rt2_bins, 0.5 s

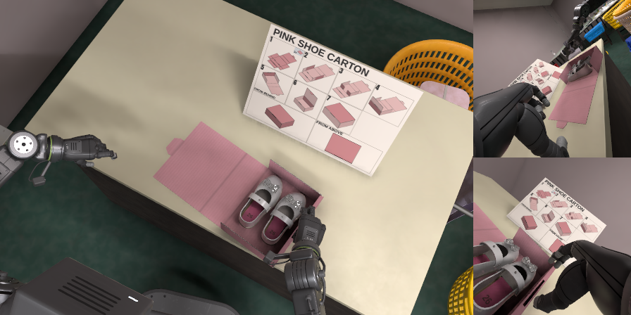R 411 -278 122, 27 8 -96, 96 -14 26, 55, tips 12 5 105, 20 73 105, 5 73 105, -8 34 56, -18 33 50. L 455 246 152, 14 -35 -93, -34 86 -37, 36, tips 13 -6 94, 13 -72 95, 5 -37 62, -8 -34 56, -18 -33 50. Base. Camera 120 -180 1281, 35 8 -93, 22 -97 0

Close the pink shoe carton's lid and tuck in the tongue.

0 125 109 123 152 121 77 81 128 128 128 128 128 128 128 128 128 128 128 128 128 128 128 128 128 128 128 128 128 141 128 128 128 128 128 128 128 128 128 128 128 128 128 128 128 128 128 128
